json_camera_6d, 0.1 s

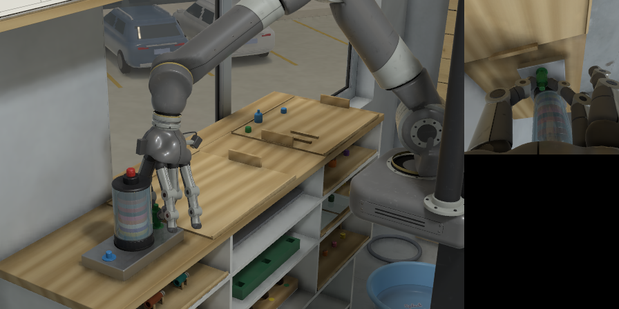R -160 111 1613, -13 96 24, 67 27 -70, 18, tips 0 -21 176, 30 97 176, 0 20 178, -30 94 176. Base. Camera 812, 1 -92 -39
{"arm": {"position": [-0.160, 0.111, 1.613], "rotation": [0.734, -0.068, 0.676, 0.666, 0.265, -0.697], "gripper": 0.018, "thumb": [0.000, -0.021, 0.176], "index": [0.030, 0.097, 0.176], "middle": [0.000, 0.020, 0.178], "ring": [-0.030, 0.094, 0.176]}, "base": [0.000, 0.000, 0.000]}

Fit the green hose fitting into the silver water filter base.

{"arm": {"position": [-0.159, 0.113, 1.614], "rotation": [0.734, -0.067, 0.676, 0.666, 0.266, -0.697], "gripper": 0.003, "thumb": [0.000, -0.009, 0.172], "index": [0.030, 0.097, 0.176], "middle": [0.000, -0.002, 0.169], "ring": [-0.030, 0.094, 0.176]}, "base": [0.000, 0.000, 0.000]}
